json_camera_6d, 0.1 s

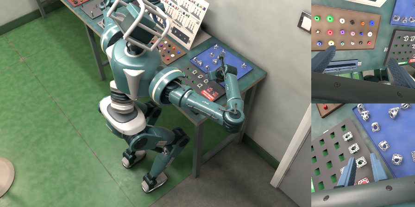R 297 -152 1707, -25 -1 97, 94 -25 24, 30. L 29 -465 1830, 26 79 56, 47 40 -78, 110. Base. Camera 1343, -7 -62 -78
{"right": {"position": [0.297, -0.152, 1.707], "rotation": [-0.245, -0.967, -0.070, 0.936, -0.255, 0.244], "gripper": 0.030}, "left": {"position": [0.029, -0.465, 1.830], "rotation": [0.842, -0.469, 0.266, 0.472, 0.403, -0.784], "gripper": 0.110}, "base": [0.000, 0.000, 0.000]}

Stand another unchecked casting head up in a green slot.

{"right": {"position": [0.342, -0.165, 1.725], "rotation": [-0.086, -0.987, 0.139, 0.995, -0.079, 0.057], "gripper": 0.030}, "left": {"position": [0.029, -0.465, 1.830], "rotation": [0.842, -0.469, 0.266, 0.472, 0.403, -0.784], "gripper": 0.110}, "base": [0.000, 0.000, 0.000]}
